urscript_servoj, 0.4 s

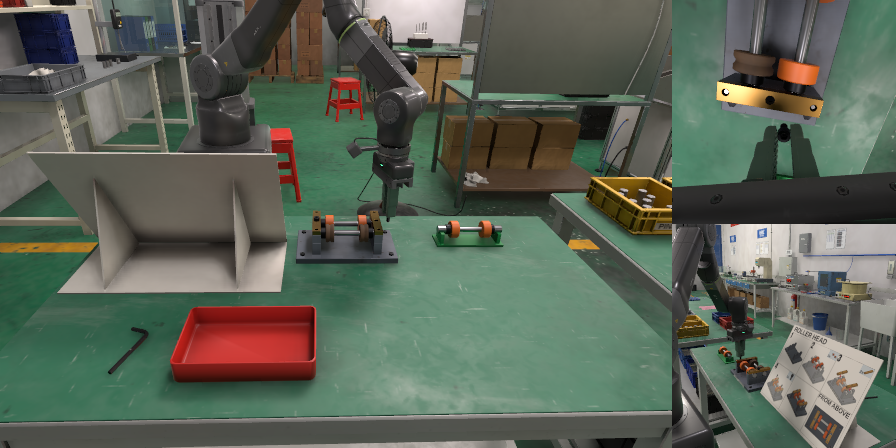R joints -49 57 74 0 48 -51, 490 388 89, 0 0 -100, -99 -17 -1, 12. Torso joints 532. Base. Camera 1335 141 504, -88 13 -46, 14 99 2
servoj([-0.8470, 0.9965, 1.2920, -0.0013, 0.8454, -0.8896])
rq_move(227)
set_torso([0.532])
set_base([0.000, 0.000, 0.0000])

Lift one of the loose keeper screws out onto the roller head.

servoj([-0.8486, 1.0658, 1.2808, 0.0001, 0.7950, -0.7942])
rq_move(255)
set_base([0.000, 0.000, 0.0001])
